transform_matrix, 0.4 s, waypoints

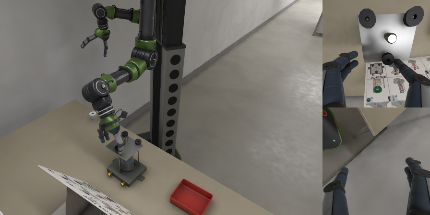R 270 -220 272, 52 0 -85, 85 0 52, 126, tips 0 -75 146, 12 74 147, -12 74 147. L 339 525 184, 0 0 -100, -39 92 0, 83, tips 0 50 146, 12 -49 147, -12 -49 147. Base. Camera 442 1222 882, -33 -73 -59, -92 38 4
right matrix: -0.003 0.852 0.523 0.270 1.000 0.003 0.000 -0.220 -0.002 0.523 -0.852 0.272; gripper: 0.126; thumb: 0.000 -0.075 0.146; index: 0.012 0.074 0.147; middle: -0.012 0.074 0.147
left matrix: -0.922 -0.388 0.002 0.339 -0.388 0.922 0.002 0.525 -0.002 0.001 -1.000 0.184; gripper: 0.083; thumb: 0.000 0.050 0.146; index: 0.012 -0.049 0.147; middle: -0.012 -0.049 0.147
base: 0.000 0.000 0.000

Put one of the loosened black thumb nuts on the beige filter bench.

right matrix: -0.003 0.853 0.522 0.270 1.000 0.004 -0.001 -0.220 -0.003 0.522 -0.853 0.272
left matrix: -0.957 -0.291 0.001 0.329 -0.291 0.957 0.006 0.539 -0.003 0.006 -1.000 0.185; gripper: 0.050; thumb: 0.000 0.032 0.146; index: 0.012 -0.031 0.147; middle: -0.012 -0.031 0.147
